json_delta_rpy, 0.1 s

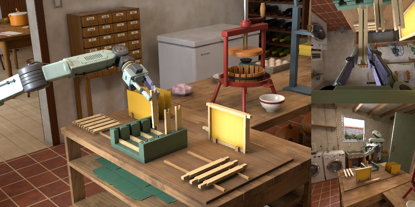R 901 -270 1077, 39 -78 -49, 91 41 7, 23. Base. Camera 645 -1891 1583, 16 94 -31, 98 -18 -5

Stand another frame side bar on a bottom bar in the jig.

{"arm": {"position": {"x": 1.0, "y": -1.7, "z": -5.6}, "rotation": {"roll": -1.3, "pitch": 0.3, "yaw": 1.2}, "grip": 0.00}}
